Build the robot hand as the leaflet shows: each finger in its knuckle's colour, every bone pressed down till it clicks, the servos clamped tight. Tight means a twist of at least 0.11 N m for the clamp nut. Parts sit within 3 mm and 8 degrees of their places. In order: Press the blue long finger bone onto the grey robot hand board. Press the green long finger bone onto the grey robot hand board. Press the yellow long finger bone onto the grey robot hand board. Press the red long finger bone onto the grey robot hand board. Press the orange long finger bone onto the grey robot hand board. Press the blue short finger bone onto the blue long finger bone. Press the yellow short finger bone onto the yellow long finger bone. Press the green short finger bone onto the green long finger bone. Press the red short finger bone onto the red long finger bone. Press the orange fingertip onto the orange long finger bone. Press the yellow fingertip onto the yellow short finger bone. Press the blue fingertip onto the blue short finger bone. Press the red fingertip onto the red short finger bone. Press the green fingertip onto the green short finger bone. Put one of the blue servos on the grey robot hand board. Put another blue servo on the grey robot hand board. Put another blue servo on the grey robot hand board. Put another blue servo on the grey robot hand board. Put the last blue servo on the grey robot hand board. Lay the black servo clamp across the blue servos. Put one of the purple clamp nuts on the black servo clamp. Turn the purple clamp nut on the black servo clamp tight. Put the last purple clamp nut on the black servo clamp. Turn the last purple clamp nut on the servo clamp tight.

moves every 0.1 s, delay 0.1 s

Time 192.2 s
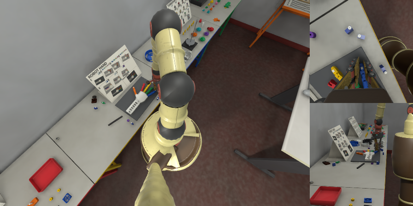C566 R505732388500600500546500411014e510565351

R499498498
hold
hold
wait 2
R500498499500500500500
hold
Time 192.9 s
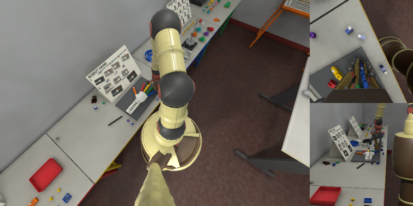C566 R505732387501600500546500411014e510565350

hold
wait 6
R500498499500500500514
R500498499500500500511
hold
hold
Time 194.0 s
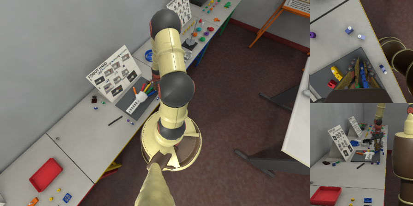C566 R506732388501600500546499411014e510565351

hold
hold
hold
hold
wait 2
R500486498
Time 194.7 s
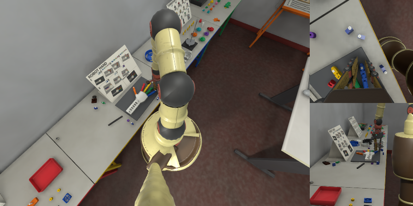C566 R506732388501600500546499411025e510565351

R499474501501501501500
R495470514501504501500
R492477526500507502500
R488485540499510502500
R487492545499511502500
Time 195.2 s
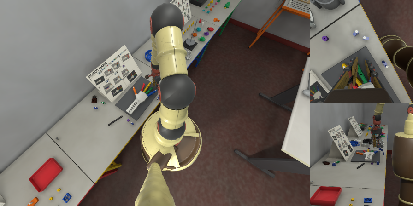C566 R503722395499600501540501409025e510559348

R486494547500512502500
R485495545501512503505
R485493543501512503500
R486493542500511503500
R487494544500511503500
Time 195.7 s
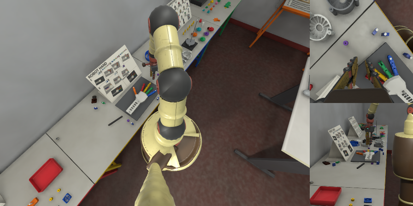C566 R496719418495600500520501402025e509565355

R488496544500512503505
R487496545500512502505
R484496545500511502505
R479497543500510502505
R475498540501510502505
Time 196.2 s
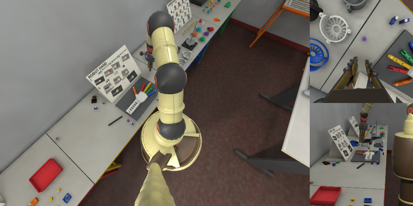C566 R489718440491600500501500400027e507574365

R470499536501509501497
R466500532501508501500
R464501531501507500500
R465501532501507500500
R466501532501507500500
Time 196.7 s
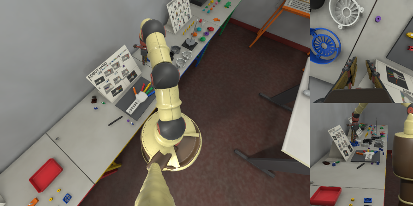C566 R473719458491600501486499401030e499587374

R468501529501507501500
R471501523502505501500
R474500517502504501500
R478500511
R481501507501502500500
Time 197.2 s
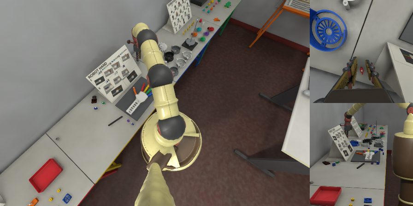C566 R459721471491600502477500403028e492601379

R483502503
R484503502
R484504501
R486506499
R490508499
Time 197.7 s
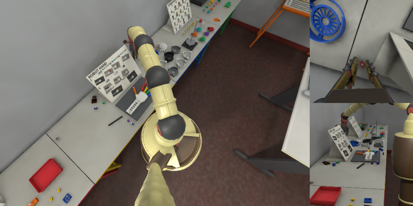C566 R450723473491600502476500403028e487609380

R495509498
R499506497
hold
hold
hold
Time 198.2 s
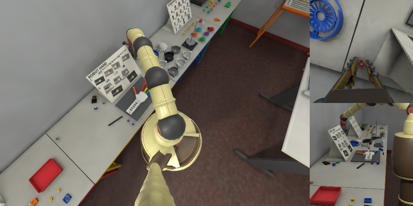C566 R448727473491600503476501403028e485612380

hold
hold
R501498498
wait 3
R499499498500499500500
R498501499500497500500
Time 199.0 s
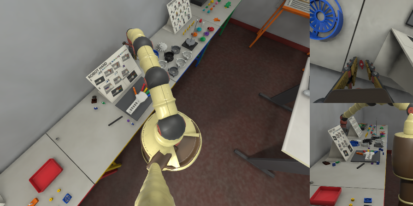C566 R448727473491600503476501403028e485612381

R497503499500495500500
R497503500500495500500
R497503500500495500500
R498503499500496500500
R498503499
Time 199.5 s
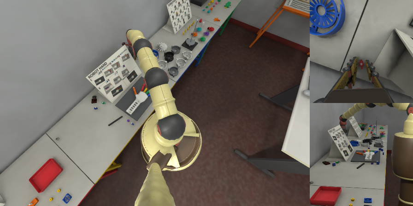C566 R447729474491600502483500402028e485616381

R499502499
R500503497
R500502498
R500502498
R500503498
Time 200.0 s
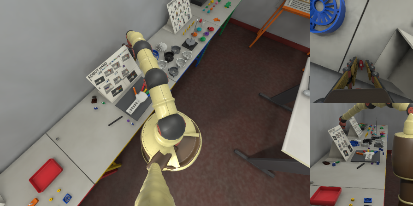C566 R446731474491600501484500401028e484619382

R500503497
R500502498
hold
R501498498
hold
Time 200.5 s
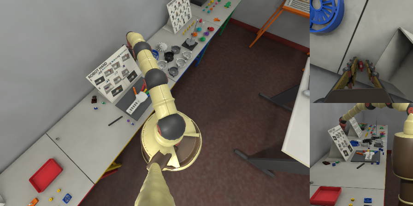C566 R446734474491600501484500401028e484620382

hold
hold
R501498499
R501499499
R501500499
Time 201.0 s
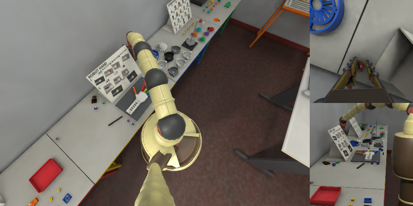C566 R446734474491600502484500401028e484620382

R501500499
R501500499
R502500499
hold
R501498498
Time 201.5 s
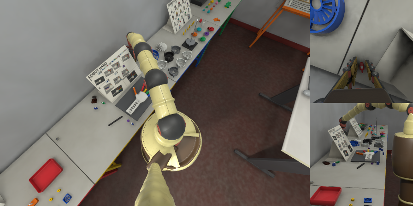C566 R447735474491600501484500401028e484622382

hold
hold
R500498498501500500473
hold
hold
R501497498
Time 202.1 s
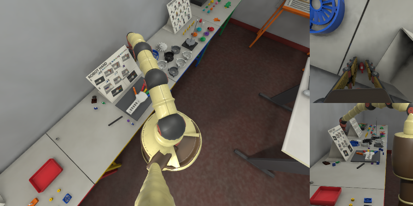C566 R447735474491600502484501401028e484621382

hold
hold
hold
hold
hold
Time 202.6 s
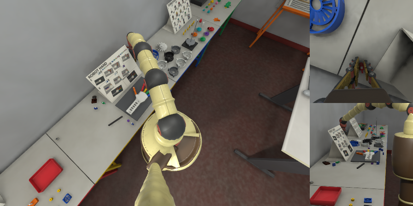C566 R447735474491600502484501401015e484621382

hold
R502487499
R506477499
R517468497500499501500
R529470492499497500500
R536476487499492500500
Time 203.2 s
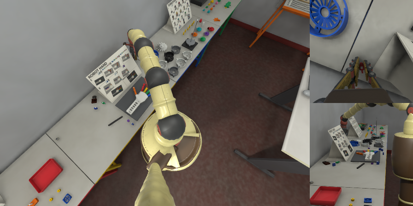C566 R451727474490599503485501401015e487614381

R535483482498487499500
R530491478499483499500
R524493476499481499500
R521495475499480499500
R522495475499481500500
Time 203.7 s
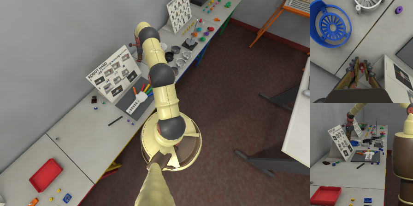C566 R466721465490600499511500401015e494598378

R523495475500481500500
R522495476500481500500
R520495474500481500500
R517496472499481500500
R512498468500480500500
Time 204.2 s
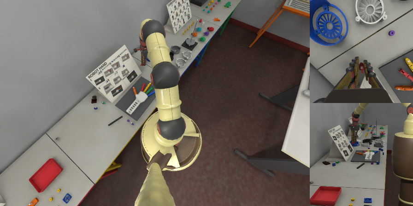C566 R476719453491600496543501410015e499587374

R508500465500480499500
R504502462500481499500
R502502461500481500500
R500502461499481500500
R499501462499481500500
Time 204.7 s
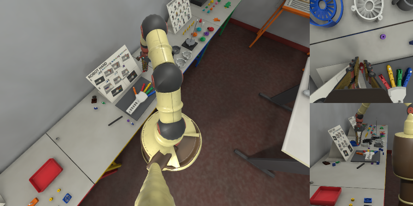C566 R479721436493600494571501429015e500578367

R499502461499481500500
R499503460500481501500
R500505459500481501500
R500507462500482500500
R500510474499487500500
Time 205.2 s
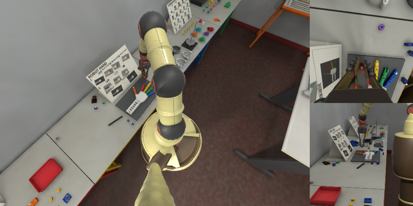C566 R478723417495600492590501456015e499572360

R500511488499494500500
R501508496
R501503498500500500500
hold
hold
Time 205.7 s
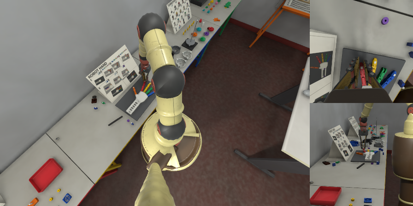C566 R479728412495599491593501464015e498573359

hold
hold
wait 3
R500498500
hold
hold
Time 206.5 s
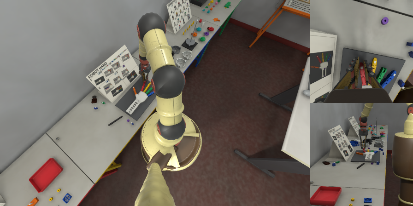C566 R478727412495599491593501464015e498573360

hold
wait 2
R500499499
R500499500
R500500500
hold
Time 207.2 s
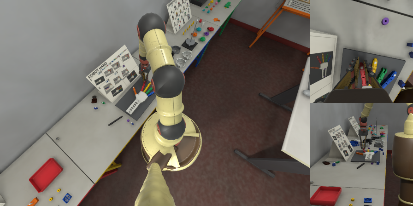C566 R478728413495599491593501464015e498573360

R500500499
hold
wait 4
R500497499
hold
hold
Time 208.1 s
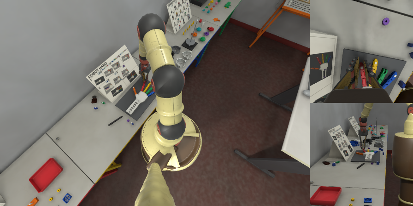C566 R478728413495599491593501464015e498573360

R501499498
R501500498
R501501498
R500501499
R500501499
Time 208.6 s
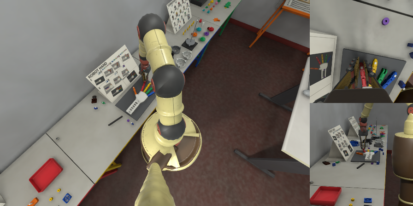C566 R479728413495599491593501464015e498574360

hold
R500500498
R500501498
R500501499
R500501499
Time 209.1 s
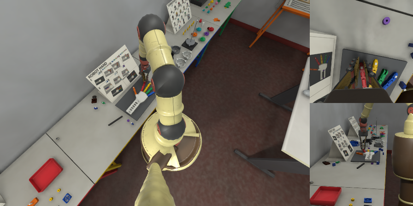C566 R478730413495599491593501464015e497574361

R500501499
hold
R500500499
R500500499
R500501499
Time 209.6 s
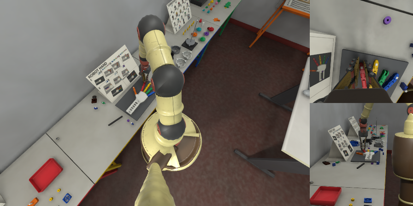C566 R478731413495599491593501464015e497575361

R500501499
hold
R500500499
hold
hold
R500498499
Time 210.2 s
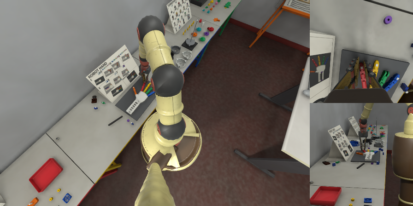C566 R478732413496599491593501464015e497576362

hold
hold
hold
R500498499500500500514
R500498499500500500510
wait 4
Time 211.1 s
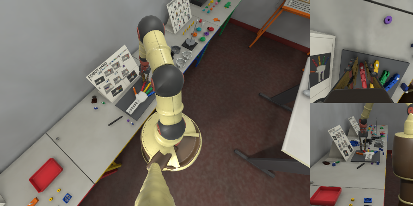C566 R478732413496599491593501464026e497576362

hold
hold
R500486498
R498474496501499500500
R489469487502494500500
R479475475502490500500
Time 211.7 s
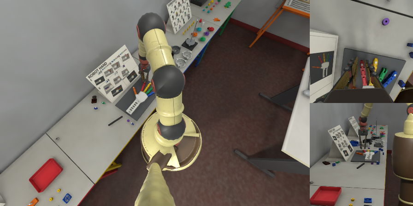C566 R478726412496600492594501465025e498572359

R471484467502486500500
R468490466502485500500
R467493463502484500500
R467493463502484500504
R467493462502485500500
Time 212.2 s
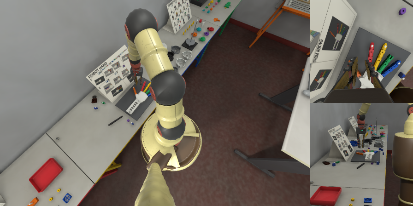C566 R463719396498600495599502489025e490563348

R467493462502485500500
R467492464502484500500
R468492465502484500504
R467493466502484500497
R466495466502484500500
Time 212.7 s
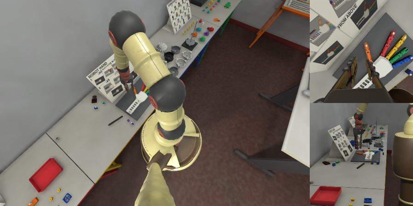C566 R446716379500600499599501517029e480558336

R464496468501483499500
R463498469501482499500
R462500471501482499500
R462502470501482500500
R462501471500482500500
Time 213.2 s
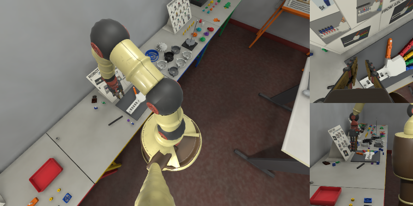C566 R427716363502600503589497545027e470558326

R462500471500481499500
R462500471501481499500
R463501470501482499500
R462501471500482499500
R460501474500482499500
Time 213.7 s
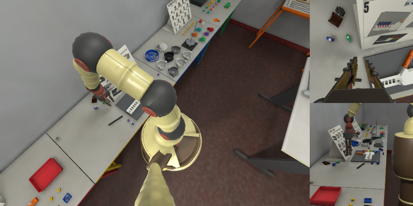C566 R408717349504600505570494571027e458561317

R461503489500485500500
R464506505500489500500
R472506517500493500500
R479505520500496501500
R485503518500498501500
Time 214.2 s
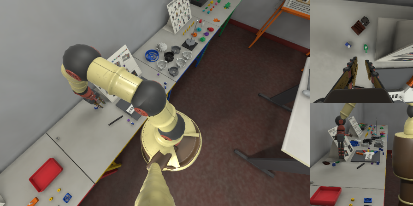C566 R390720348505600506553492584027e448568315

R487502515
R489504512500499501500
R491505513
R493507513
R495508512
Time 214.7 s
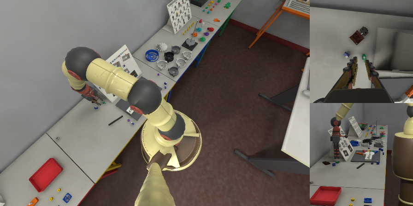C566 R384723355503600506552493585027e444574319

R498510510500499500500
R499509508
R500505505
hold
hold
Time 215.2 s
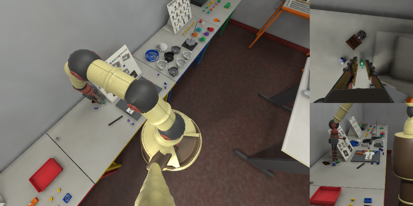C566 R382728359504600506551493586027e442579322

hold
hold
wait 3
R502498501
hold
hold
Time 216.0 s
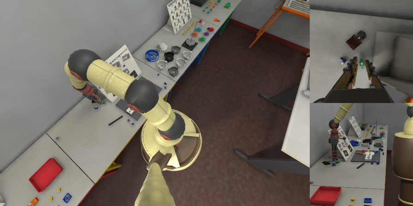C566 R382728359503600506551493586027e442579322

hold
R502499500
R501501501
R501503502
R501504502
R501504502
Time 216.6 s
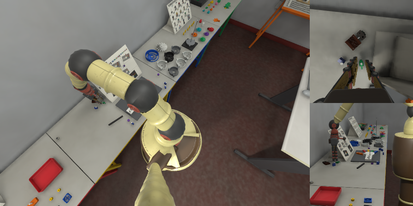C566 R382729360504600506551493586027e441580323

R501503501
R501503500
R501503499
R502504499
R502503499
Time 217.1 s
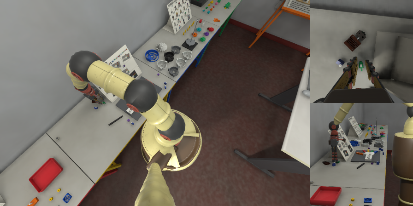C566 R382731360504600506551493586027e441582323

R502503500
hold
hold
R501498500
hold
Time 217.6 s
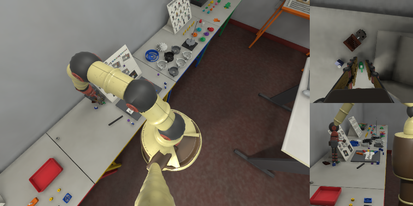C566 R382733360503600506551493586027e440583323

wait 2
R501499500
R500500500
R500501500
hold
R501500499
R501500499
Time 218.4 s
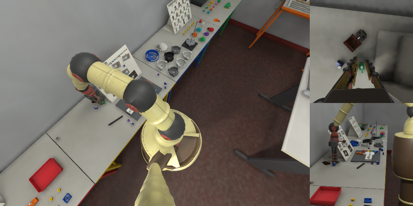C566 R382734360504600506551493586027e440584323

hold
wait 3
R502498500500500500474
hold
hold
hold
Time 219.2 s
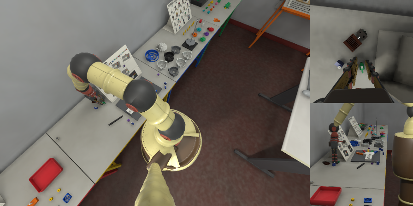C566 R382734359504600506551493586026e439584323

hold
hold
hold
hold
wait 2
R502488499
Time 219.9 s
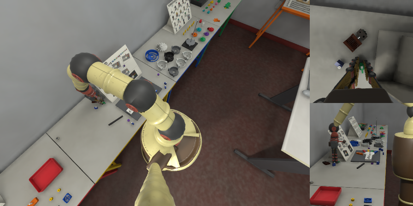C566 R382734359504600506551493586015e440584323

R503477496500501501500
R510468487500505501500
R521470477500510500500
R528475470500513499500
R531480468499515499500
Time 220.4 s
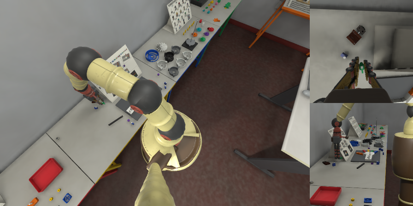C566 R387723353503600507559493581015e444574319

R535485473499517499500
R539487481499519500500
R542490496499519500500
R544492510499519500500
R544495519499519499500
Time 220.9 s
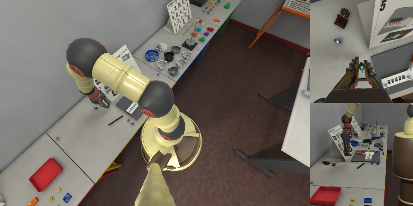C566 R405717345504600505580494560015e454562314

R544495521500519499500
R543494521500519499500
R543493521500519500500
R544495522500519500500
R544496523501519499500
